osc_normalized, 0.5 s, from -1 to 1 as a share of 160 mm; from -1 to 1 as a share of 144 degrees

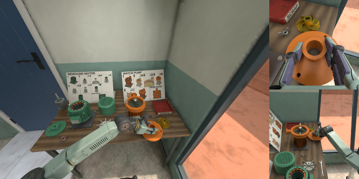R 573 -194 58, 17 -77 -62, -97 -23 2, 49. Base. Camera 244 -16 600, 82 -15 -56, -18 -98 0

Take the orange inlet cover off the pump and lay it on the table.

[-0.002, 0.001, -0.113, -0.001, -0.001, -0.003, 0.34, 0.000, 0.000, 0.000]
